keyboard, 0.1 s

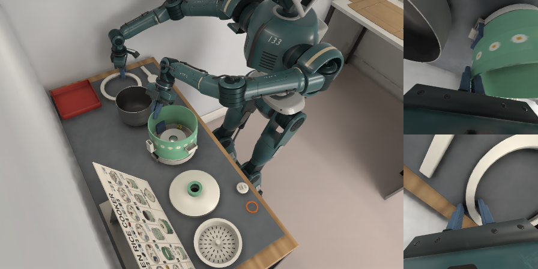R -347 1024 1160, 0 100 0, 1 0 -100, 34. L -148 903 778, -30 84 -46, 82 -2 -57, 4. Base. Camera 1046, 4 79 61, 100 -5 0

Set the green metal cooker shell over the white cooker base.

L> r3 x4
